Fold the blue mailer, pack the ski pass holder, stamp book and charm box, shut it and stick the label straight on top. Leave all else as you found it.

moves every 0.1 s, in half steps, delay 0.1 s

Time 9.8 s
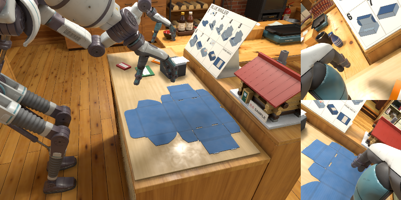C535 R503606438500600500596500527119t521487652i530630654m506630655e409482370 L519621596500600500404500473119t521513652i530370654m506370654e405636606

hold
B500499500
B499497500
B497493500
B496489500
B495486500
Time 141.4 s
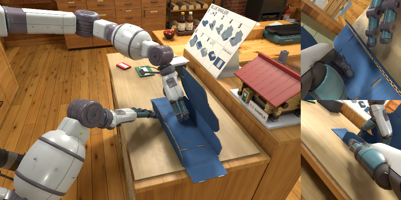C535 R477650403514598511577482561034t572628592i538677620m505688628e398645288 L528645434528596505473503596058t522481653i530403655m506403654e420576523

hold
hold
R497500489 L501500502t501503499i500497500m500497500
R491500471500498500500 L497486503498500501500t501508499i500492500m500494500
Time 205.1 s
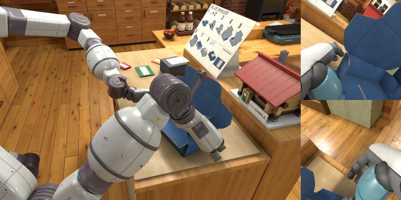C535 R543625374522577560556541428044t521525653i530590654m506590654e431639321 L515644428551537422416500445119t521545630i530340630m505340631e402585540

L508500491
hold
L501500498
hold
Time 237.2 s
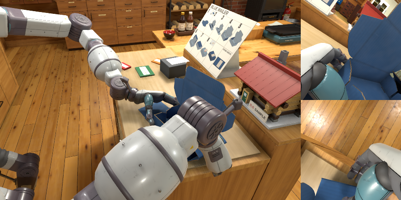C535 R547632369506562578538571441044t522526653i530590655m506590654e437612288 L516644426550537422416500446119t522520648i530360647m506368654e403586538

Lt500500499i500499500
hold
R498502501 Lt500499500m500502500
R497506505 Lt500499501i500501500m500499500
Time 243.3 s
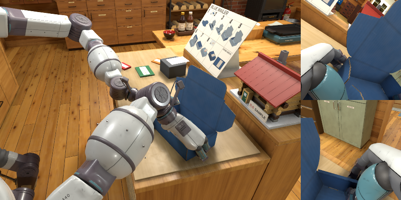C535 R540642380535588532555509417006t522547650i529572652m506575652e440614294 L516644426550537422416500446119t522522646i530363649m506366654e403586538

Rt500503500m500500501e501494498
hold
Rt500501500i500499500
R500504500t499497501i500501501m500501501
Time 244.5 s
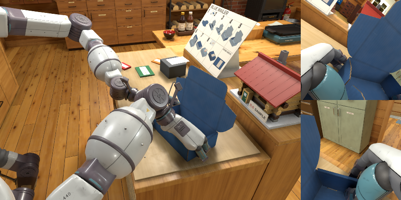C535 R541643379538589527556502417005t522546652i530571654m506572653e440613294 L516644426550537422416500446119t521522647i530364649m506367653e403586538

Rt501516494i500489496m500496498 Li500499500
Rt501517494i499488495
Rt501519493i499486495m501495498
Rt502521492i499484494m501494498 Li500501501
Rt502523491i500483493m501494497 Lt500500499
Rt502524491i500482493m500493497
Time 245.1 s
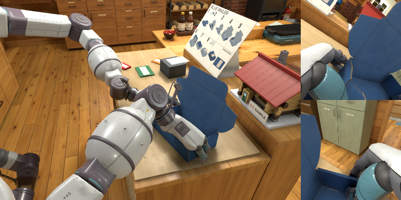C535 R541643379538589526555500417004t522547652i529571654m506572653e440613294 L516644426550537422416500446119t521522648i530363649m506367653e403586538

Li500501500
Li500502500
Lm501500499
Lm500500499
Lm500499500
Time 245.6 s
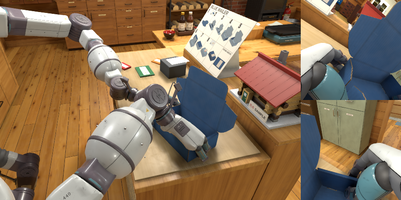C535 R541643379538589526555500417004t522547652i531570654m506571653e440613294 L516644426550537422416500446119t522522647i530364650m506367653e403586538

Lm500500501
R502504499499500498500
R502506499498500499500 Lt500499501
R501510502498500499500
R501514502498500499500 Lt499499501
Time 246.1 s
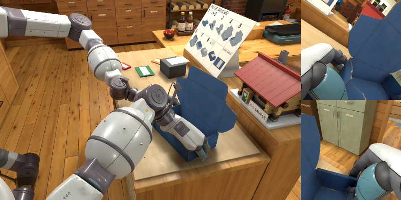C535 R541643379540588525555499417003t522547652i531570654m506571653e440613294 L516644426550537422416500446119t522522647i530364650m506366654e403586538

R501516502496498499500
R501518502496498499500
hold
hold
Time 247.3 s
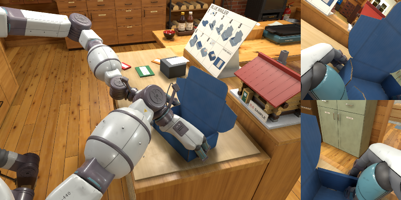C535 R541643379541588524555497417003t522547652i531571654m506571653e440613294 L516644426550537422416500446119t521522647i530364650m506366653e403586538

R502502499t500499500i500501500m500501500 Lt500500501m500500501
hold
R501502502i500501500m500501500
Rt500499500i500501500m500501500 Li500499500
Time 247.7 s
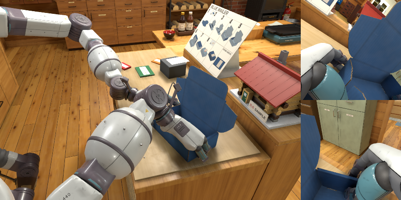C535 R541643379539588526555500417007t522545653i531572654m506573653e440613294 L516644426550537422416500446119t521523647i530364650m506366653e403586538

Rt500497500i500503500m500503500 Lt501499500i500499500
Rt500492500i500507500m500508500
Rt500488500i500511500m500512500 Li500501500
Rt499488500i499508500m500508501
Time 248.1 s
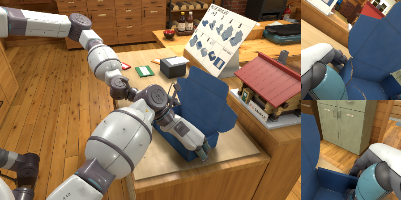C535 R541643379539588526556500417014t522541653i531576654m506576653e440613294 L516644426550537422416500446119t522522647i530363649m506366654e403586538

Rt499490500i499504500m500503501
Rt499494500
Li500501501
Rt499500500
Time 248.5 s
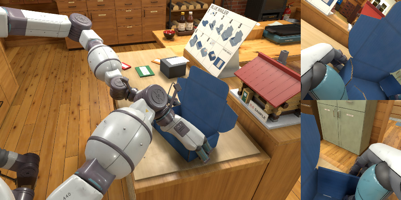C535 R541643379539588526556500417035t521528653i530584654m506584654e440613294 L516644426550537422416500446119t522522647i530364649m506366654e403586538

Rt500502500 Lt499500500
Rt500503500
Rt500504500 Li500502500
Rt500504500
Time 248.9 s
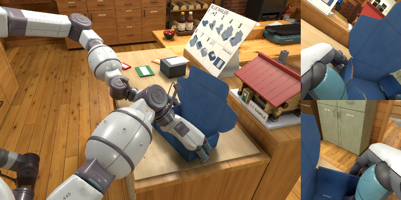C535 R541643379539588526556500417035t521528653i530584654m506583654e440613294 L516644426550537422416500446119t522522647i530364650m506366654e403586538

Rt499505500
hold
R500496500501500502500t499504500
R500488500499500502500 Li500498500m500498498
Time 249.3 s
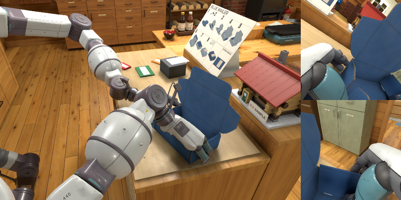C535 R541643379539588526556500417031t521533653i530584654m506584654e440613294 L516644426550537422416500446119t521522647i530365650m506366654e403586538

R500478500497500503500t501503500i500499500m500499500 Lm500496497
R501470502497500503500t501505499i500497499m500498499e514482504 Li500498499m500495496
R502466501496500507500e519478509 Lm500497498
R504462501493500512500t500503500i500497500m500497500e525476515
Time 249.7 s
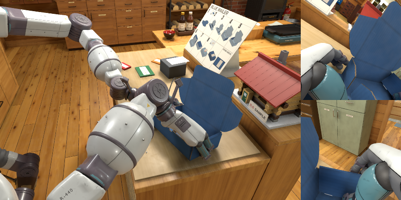C535 R541637379536590524555500417027t521535653i530583654m506583654e443610295 L516644426550537422416500446119t521522647i530363649m506362650e403585538

R507464504490500516500t500501500m500498500 Li500499500
R509462508490500516500i500499500
R506466513489500518500t500502500i500498500m500498500
R505470517487500519500i500499500
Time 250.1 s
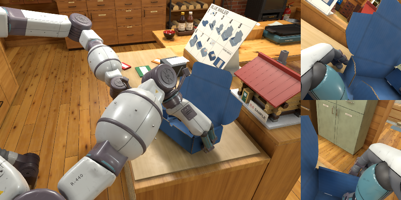C535 R542631380527594519555501417026t521535653i530581654m506582654e448607300 L516644426550537422416500446119t521522647i530362649m506361650e403586538

R501478525487500519500t500501500
R496488528490500516500
R492498528493500511500i500501500m500498499
R490504522 Lt501500500
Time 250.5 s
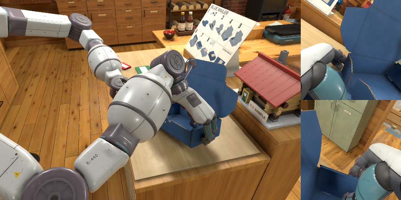C535 R541627384516598511555501417027t521535653i530581654m506583655e454603309 L516644426550537422416500446119t521522647i529361648m506361650e403586538

R491506513499500502500 Li501503501
Rt499500500
R499502504 Li502505502
Li503505502
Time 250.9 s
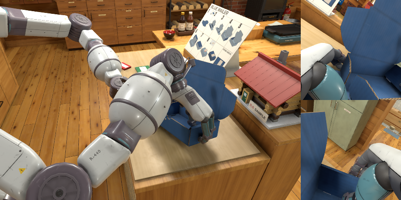C535 R540628386514599509555500417029t521535653i530584655m505585656e455603312 L516644426551537422416500445119t522522647i528360648m506361650e403586538

hold
Li503505502
hold
Li502505502
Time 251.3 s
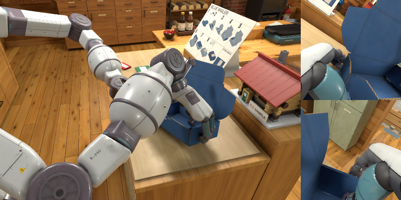C535 R540628386514599509555500417030t521535653i530584655m505585656e455603312 L516644426551537422416500445119t522522647i530362648m506361650e403586538

hold
R499502504 Li502504503
R499508502504498499500 Lt499500500
R498514501508498498500e491504484
R499522496511498497500 Li502506502
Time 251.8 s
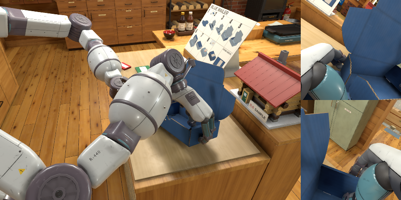C535 R540629386514598511556501417030t521535653i530585655m505585656e455604311 L516644427551537422417500445119t522522647i530361649m506361650e403586538

R498526494513498496500 Lt500499500
R498530492515498495500t501500500 Li502506502
R498530494515498495500
R498530494515500495500
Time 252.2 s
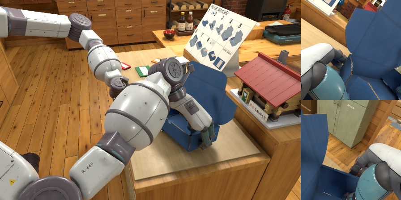C535 R540633384516597520556507418030t521535653i530585655m505585655e451606306 L516644426551537422416500445119t521522647i531363649m506361650e403586538

R500528494515500495500
R500528494515498495500 Li501504501
R500528494513498496500 Lt501499501i500503501
R500520494511500497500t499500500
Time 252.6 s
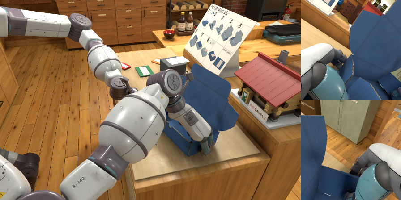C535 R540639383519594529557514419029t522534654i530584655m505584655e446610301 L516644426551537422416500446119t521522647i531364650m506361650e403586538

R499514496508500498500
R500506500506500498500 Li500501501
hold
Li499501500
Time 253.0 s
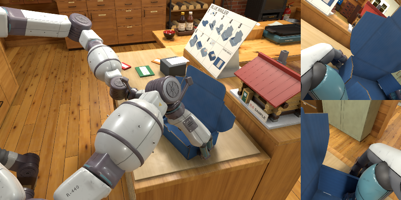C535 R540641383520592534558517420029t521534654i530583655m505583655e443612299 L516644426550537422416500446119t521522647i531363650m506361650e403586538

hold
Rm500499500
Li500501500
Rt500499500i500501500m500501500
Li500500501
Rt500498500i500502500m500501500
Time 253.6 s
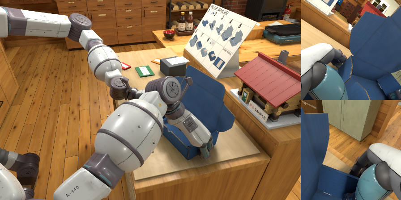C535 R540641383520592534558517420030t521533654i530583655m505584655e443613298 L516644426550537422416500446119t521522647i530364649m506361650e403586538

Rm500501500
Rt500496500i500504500m500503500 Li500501500
Rt500492500i500507500m500507499 Li500502500
Rt500488500i500511500m501511499 Lt500499500
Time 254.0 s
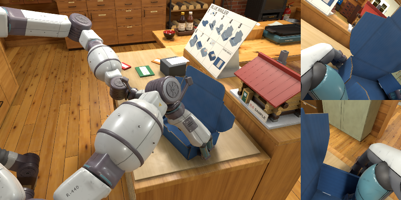C535 R540641383520592534558517420035t521531654i530586655m505586655e443613299 L516644426550537422416500446119t522522648i530362649m506361650e403586538

Rt501485499i500511500m501510499
Rt501483498i500510500m500510500
Rt501483498i500510500m500509500
Rt500487499i500510500m500510500
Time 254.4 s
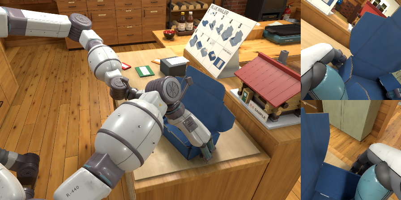C535 R540641383520592534558517420067t522512653i530600655m506599654e443613299 L516644426550537422416500446119t522522647i530363649m506361650e403586538

Rt499494501i500511500m500510500
Rt499496501i500511500m500511500
Rt500495501i500511500m500511500 Li501500500
Rt500492500i500511500m500511500
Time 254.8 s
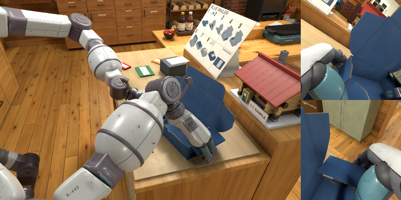C535 R540641383520592534558517420091t521502653i530614655m506612654e443613299 L516644426550537422416500446119t522522647i530363649m506361650e403586538

Rt500490500m500511500
Rt500490499i500507500m500511500
Rt500489498i500510497m500511499
Rt500489496i500512495m500511497 Li500500501
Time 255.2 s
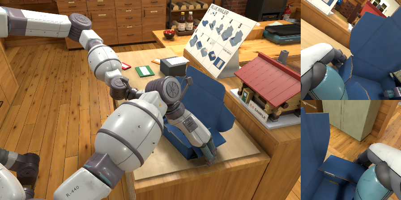C535 R540641383520592534558517420113t521491653i530624655m506625655e443613299 L516644426550537422416500446119t522521647i530362649m506361650e403586538

Rt500488494i500513493m500511495
Rt500489493i500512492m500511493
Rt500491495i500508495m500508495 Lt499500500i499502500
Rt500495497i500504498m500505497
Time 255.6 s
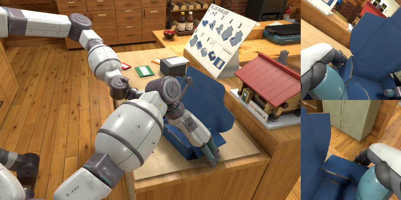C535 R540641383520592534558517420119t521478647i530639648m506638650e443613299 L516644426550537422416500446119t522521647i530361649m506361650e403586538

hold
hold
Lt501500500
hold
hold
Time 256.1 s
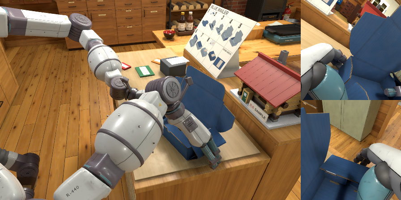C535 R540641383520592534558517420119t521473644i530643646m506643647e443613299 L516644426550537422416500446119t521522647i529363649m506361650e403586538

hold
R500498500
hold
R500498500 Li501500500
R500498500
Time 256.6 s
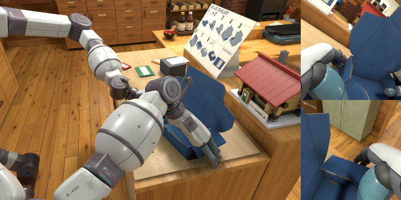C535 R540641383520592534558517420119t521473644i530643646m506643647e443612299 L516644426550537422416500446119t521522647i529363649m506361650e403586538

hold
R500498500
hold
R500498500
hold
R500498500
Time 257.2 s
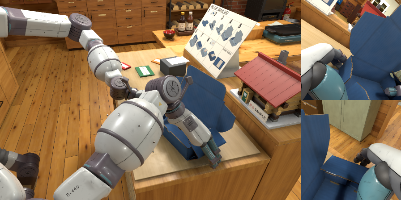C535 R540641383520592534558517420119t521473644i530643646m506643647e444612299 L516644426550537422416500446119t521522647i530362649m506361650e403586538

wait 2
Ri500498501 Li500500501
R499494498503500503500t500504502i500495503m500496503
R501486496507502504500t500507504i500492505m500493505e502490491 Li499501501
R502478493512502505500t500511506i500490506m500490506
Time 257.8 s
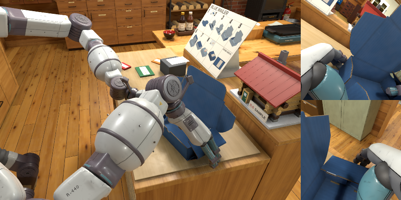C535 R540640383519592535557519420119t521474645i530640648m506641648e444612299 L516644426550537422416500446119t521522647i530361649m506361650e403586538

R503474489517502507500t500509506i500489506m500489505
R504476486519504509500i500488504m500488503 Li500502500
R508480485519504509500t500507503i500495502m500490502
R508490485519504509500t500506502i500498501m500497501
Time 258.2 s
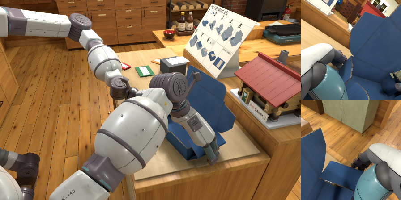C535 R541635381515588546554531422119t521485651i530626654m506627654e443611296 L516644426550537422416500446119t522522647i529362649m506361650e403586538

R509496483519504509500i500498500m500497500
R508500479521504508500t500503501i500496500m500499500
R511500476521504508500i500499500m500501500
R513502473519504509500t500508502i500502499m500499500 Li501500500
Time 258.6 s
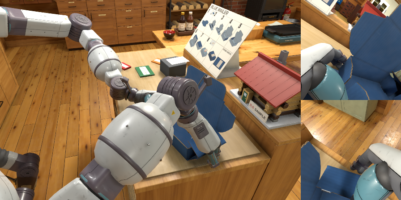C535 R543634378511581558549546426112t521490653i530620656m506624655e441612294 L516644426550537422416500446119t522522647i529363649m506361650e403586538

R515502473519504509500t500501500i500507498m500499500
R515504473519504507500t500501500i500504498
R514504471519504507500t500504501i500503499m500498500 Lt500499501
R514500471517502507500t500499500i500506499m500500499e492496486
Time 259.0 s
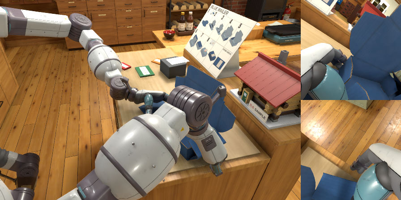C535 R545634373508573568544559432109t521493654i530620656m506623655e439613291 L516644426550537422416500446119t522522647i530362649m506361650e403586538

R514500471514502506500t500499500i500504498m500501500
R512500478512504505500t500503500i500504499m500499500
R508502485509502503500t500512502i500496501m500495501
R507500494t501517502i500492502m500493500 Li500501500
